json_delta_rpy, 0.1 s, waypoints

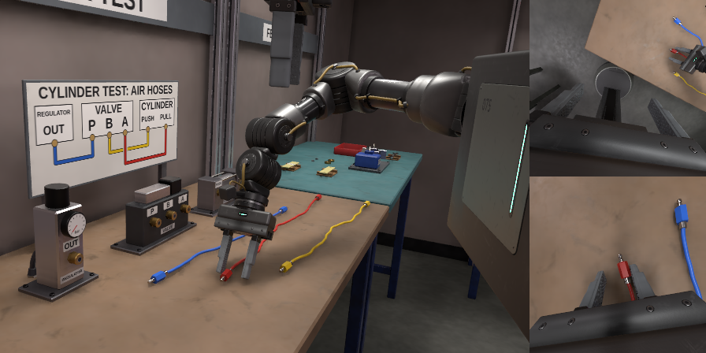R 494 -244 18, 10 49 -87, 98 -20 0, 42. L 386 31 397, 0 0 -100, 0 -100 0, 110. Camera 324 578 403, 14 -96 -23, -99 -16 6

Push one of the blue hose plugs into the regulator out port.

{"right": {"position": {"x": -33.0, "y": 9.5, "z": -3.3}, "rotation": {"roll": 0.0, "pitch": 0.0, "yaw": 4.5}, "grip": 0.41}, "left": {"position": {"x": -0.7, "y": 0.1, "z": 0.2}}}
